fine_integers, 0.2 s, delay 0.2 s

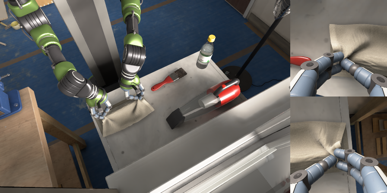R 482 -149 863, 23 -18 -96, -2 -98 18, 0, tips 0 -12 144, 12 0 145, -12 3 144. L 477 47 864, 22 19 -96, 6 -98 -18, 0, tips 0 12 143, 12 0 146, -12 -1 145. Camera 866 -78 1633, -43 18 -89, 46 89 -5
48211,-14863,86346,29390,-25,3480,0,0,-1159,14409,1152,49,14533,-1152,276,14380,47680,4729,86395,-29351,-598,-3421,0,0,1230,14338,1151,46,14631,-1152,-51,14492

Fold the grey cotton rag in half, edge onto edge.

43874,-14857,83881,28238,-76,1961,42,0,1607,12733,1152,-2110,13215,-1152,-1468,13390,43423,4606,83961,-28218,-610,-1836,0,0,-1406,12849,1151,2389,13165,-1152,1928,13280
